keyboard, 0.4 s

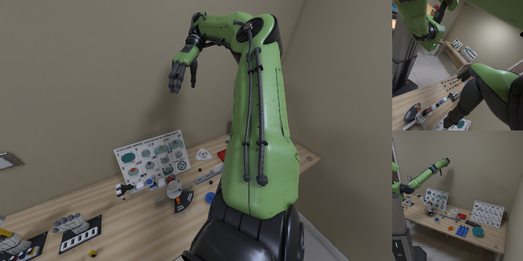R -42 171 482, -13 98 -12, -51 -17 -84, 96, tips 15 -12 123, 24 105 124, 6 106 126, -10 40 66. Base. Head -55 38. Camera 821, 0 62 79, 100 0 0

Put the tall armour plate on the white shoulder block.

> a1 s1 B 0 0 -1.2
